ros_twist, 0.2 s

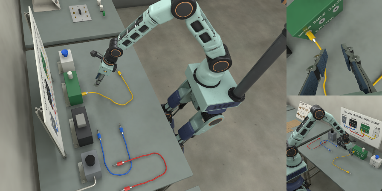R 595 -149 108, 33 -10 -94, -31 -95 0, 38. Camera 642 589 1061, -24 -52 -82, -96 24 13

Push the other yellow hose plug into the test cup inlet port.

twist: {linear: {x: -0.108, y: -0.065, z: -0.005}, angular: {x: -0.02, y: 0.01, z: -0.72}}
gripper: {position: 0.039}
